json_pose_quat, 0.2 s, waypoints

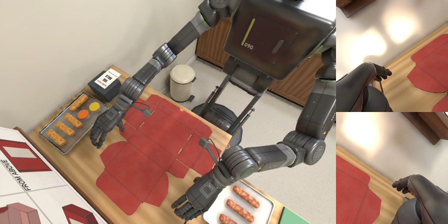R 683 -247 936, 37 -1 -93, 93 0 37, 96, tips 15 -12 123, 21 106 124, 4 106 125, -13 107 122, -28 104 102. L 637 111 934, 24 -16 -96, -97 4 -25, 96, tips 15 12 123, 21 -106 124, 4 -106 125, -13 -107 122, -28 -104 102. Base. Camera 681 73 1539, -35 -33 -88, -67 74 -1
{"right": {"position": [0.683, -0.247, 0.936], "rotation": [0.137, 0.695, 0.693, 0.132], "gripper": 0.096, "thumb": [0.015, -0.012, 0.123], "index": [0.021, 0.106, 0.124], "middle": [0.004, 0.106, 0.125], "ring": [-0.013, 0.107, 0.122], "little": [-0.028, 0.104, 0.102]}, "left": {"position": [0.637, 0.111, 0.934], "rotation": [0.032, -0.679, 0.719, -0.145], "gripper": 0.096, "thumb": [0.015, 0.012, 0.123], "index": [0.021, -0.106, 0.124], "middle": [0.004, -0.106, 0.125], "ring": [-0.013, -0.107, 0.122], "little": [-0.028, -0.104, 0.102]}, "base": [0.000, 0.000, 0.000]}

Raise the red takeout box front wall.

{"left": {"position": [0.648, 0.063, 0.934], "rotation": [0.084, -0.645, 0.745, -0.147]}}
